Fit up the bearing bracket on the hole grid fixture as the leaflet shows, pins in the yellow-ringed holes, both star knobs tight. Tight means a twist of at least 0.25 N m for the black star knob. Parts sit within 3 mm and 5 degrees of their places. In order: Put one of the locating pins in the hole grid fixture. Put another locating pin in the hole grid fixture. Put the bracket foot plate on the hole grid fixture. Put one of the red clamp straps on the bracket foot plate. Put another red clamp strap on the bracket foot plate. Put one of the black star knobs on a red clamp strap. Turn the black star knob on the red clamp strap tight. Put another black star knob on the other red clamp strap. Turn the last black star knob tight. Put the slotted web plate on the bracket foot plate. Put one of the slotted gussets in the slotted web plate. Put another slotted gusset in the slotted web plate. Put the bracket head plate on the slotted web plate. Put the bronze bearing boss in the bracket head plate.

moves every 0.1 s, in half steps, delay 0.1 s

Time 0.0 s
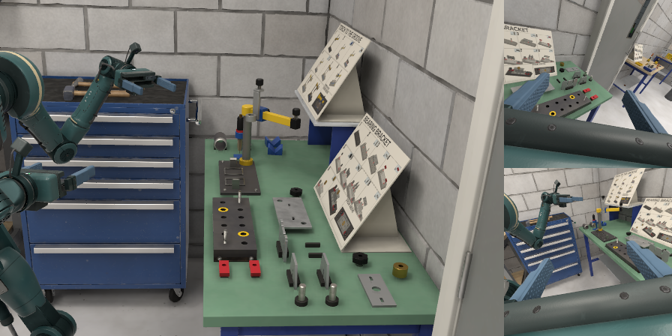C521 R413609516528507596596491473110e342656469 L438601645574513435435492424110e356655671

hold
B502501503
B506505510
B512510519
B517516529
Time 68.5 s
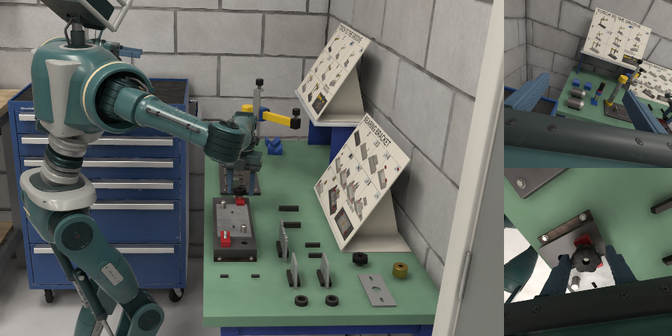C521 R498675641499600500600501493052e489610567 L400601779598513512513492401110e326656736

R501500501501382501500
R500500500501384501500
R500500500503384503500
R500500500504384501500
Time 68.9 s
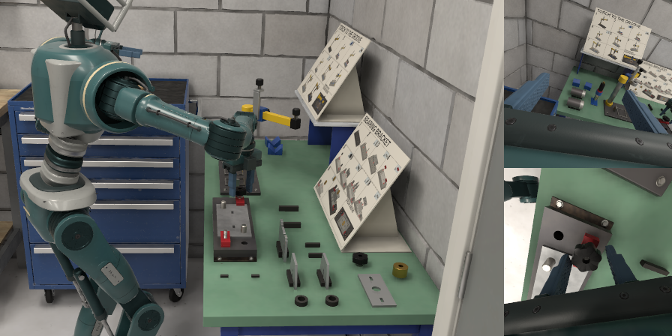C521 R499675641499600499577502563052e489609568 L400601779598513512513492401110e326656736

R501500499503384500500e501490499
R500500500503384500500
R500500500501384501500
R500500500501394501500
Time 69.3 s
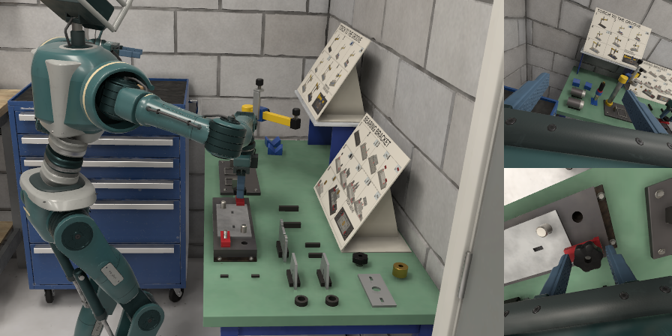C521 R499675641498600500492500600052e490608567 L400601779598513512513492401110e326656736

R500500500501412501500
R500500500500440500500
R500500500500472500500
hold
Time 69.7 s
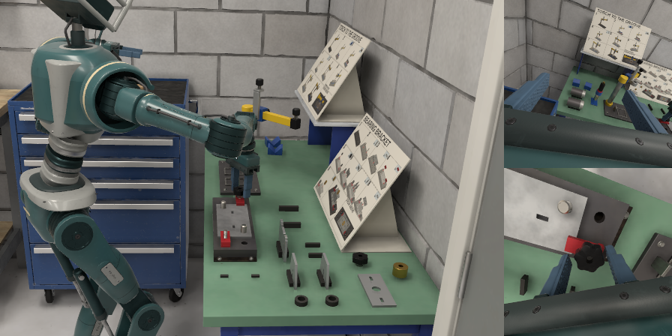C521 R499675641498600499440500580052e490608568 L400601779598513512513492401110e326656736

hold
R499500501500502500460
R496500502500502500460
R496500502500500500460
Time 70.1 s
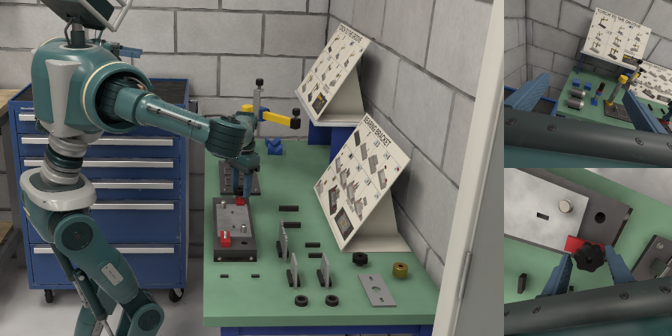C521 R498675641498600500440499580045e490608568 L400601779598513512513492401110e326656736

R499500499500504500460
R499500499500528500500
R500500500499558499500
R500500500499588499500
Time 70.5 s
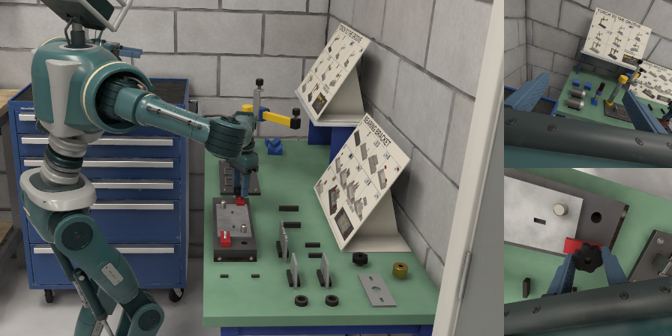C521 R498675641498600500452499588039e490608568 L400601779598513512513492401110e326656736

R499500499497608500500e500498500
R499500499496614499500
R499500499496616499500
R500500500494616500500
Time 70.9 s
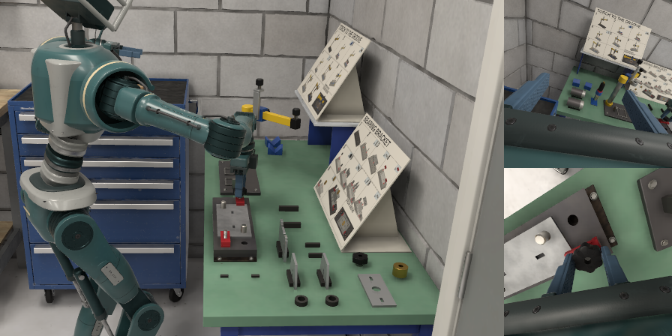C521 R498675641499600501527499596039e489608567 L400601779598513512513492401110e326656736

R500500500494616500500
R500500500494618500500
R500500500496618502500e503500506
R500500500494618503500
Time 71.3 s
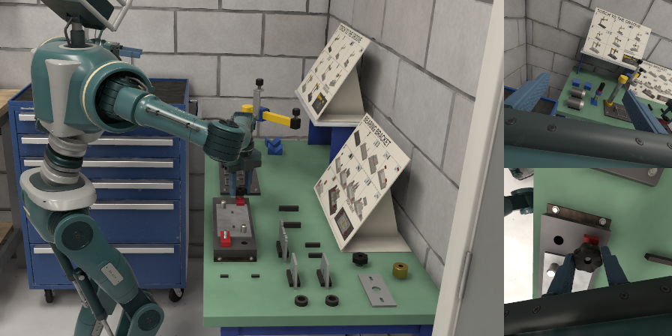C521 R498675641500600501591500542039e489609567 L400601779598513512513492401110e326656736

R500500500494616503500
R500500500496616502500
R501500501497618503500
R501500501499618501500
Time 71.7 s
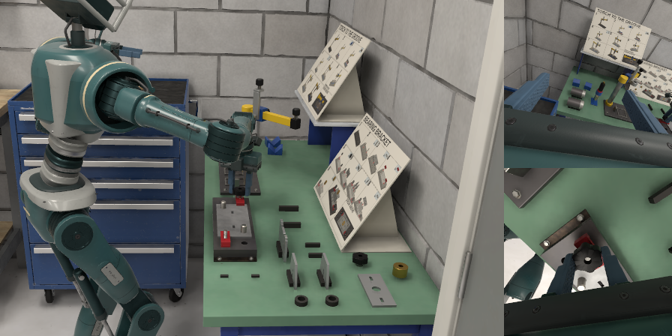C521 R498675641499600500595501469039e489610567 L400601779598513512513492401110e326656736

R501500501497618500500
R501500501497616500500e502500504
R503500500497616500500
R503500500497618500500
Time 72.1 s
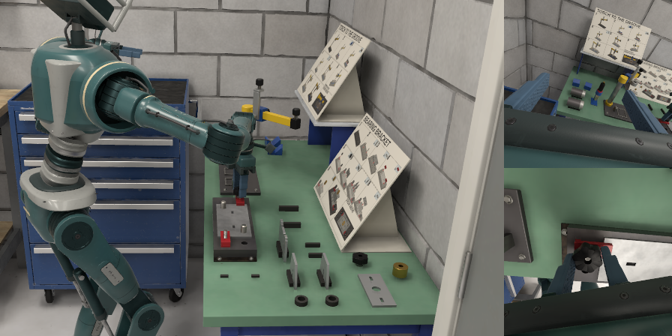C521 R498675641499600501529501404039e489611567 L400601779598513512513492401110e326656736

R503500500494618500500
R501500499494618500500
R501500499494616500500
R501500499494616500500e503500506
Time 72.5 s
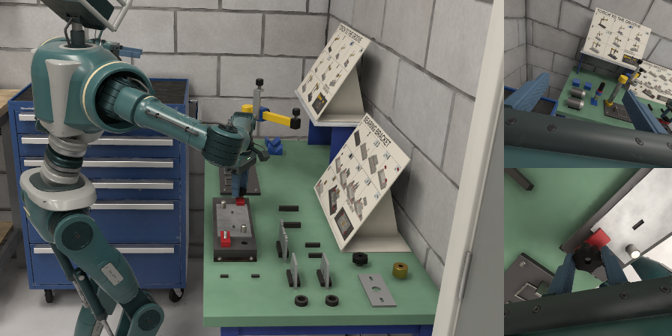C521 R498675641499600501445501416039e488612566 L400601779598513512513492401110e326656736

R501500499493614502500
R501500499494598503500
R501500499494576503500
R501500499497544503500
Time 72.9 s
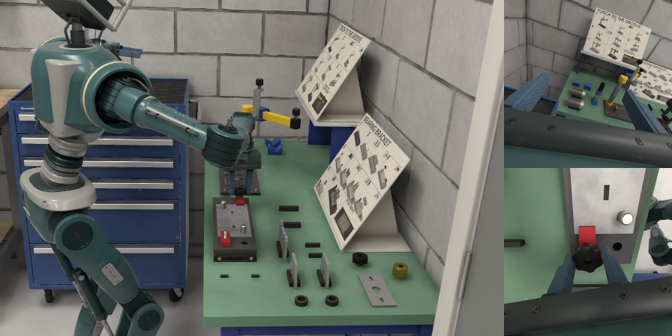C521 R498675641500600501403500477039e488613567 L400601779598513512513492401110e326656736

R500500497497516503500
hold
hold
R500500497497500503513
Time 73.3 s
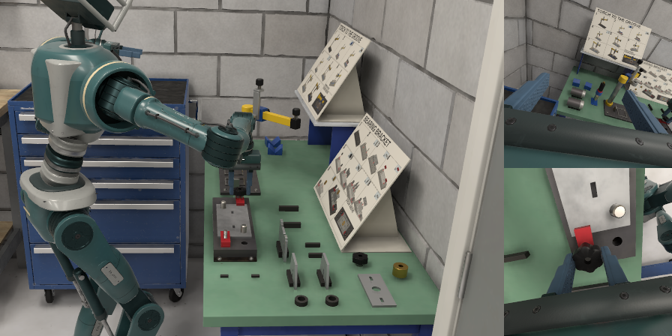C521 R498675641500600501401500490039e488613567 L400601779598513512513492401110e326656736

hold
R500500500
hold
R499500501501484501500
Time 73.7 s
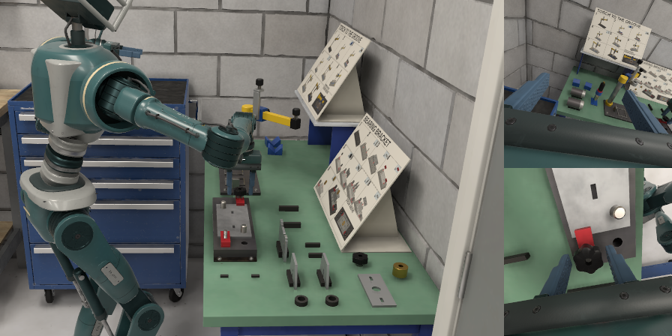C521 R498675641499600500400499490052e488613567 L400601779598513512513492401110e326656736

R500500500501456501500
R500500500501426501500
R500500500501402501500
R500500500501390501500
